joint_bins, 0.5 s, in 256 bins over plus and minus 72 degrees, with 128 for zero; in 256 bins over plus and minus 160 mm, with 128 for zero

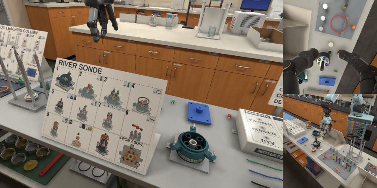R joints 20 30 8 99 -5 52 -7, 708 -170 328, -1 0 -100, 100 -7 -1, 45, tips 0 -37 176, 30 125 156, 0 31 178, -30 125 156. Torso joints 605. Base. Camera 3 -413 480, 86 6 -51, 11 -99 6

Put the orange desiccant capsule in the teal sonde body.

120 134 120 121 133 128 160 74 128 128 128 128 128 128 128 128 128 128 128 128 128 128 128 128
